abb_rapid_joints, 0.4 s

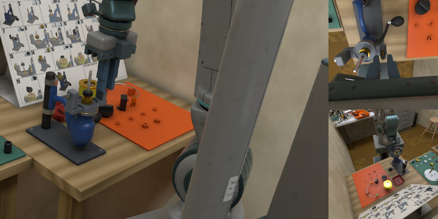R joints -35 4 -37 122 3 55 -21, 428 -2 165, 0 0 -100, 30 -96 0, 16. Torso joints 380. Camera -370 492 564, 69 -59 -42, -56 -80 19
MoveAbsJ [-35.2,4.1,-37.0,121.7,3.1,55.1,-20.7], vmax, fine, tool0;
g_MoveTo 15.7;
Set_torso [380.1];

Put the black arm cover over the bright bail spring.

MoveAbsJ [-34.0,3.5,-37.2,117.2,2.5,60.0,-25.0], vmax, fine, tool0;
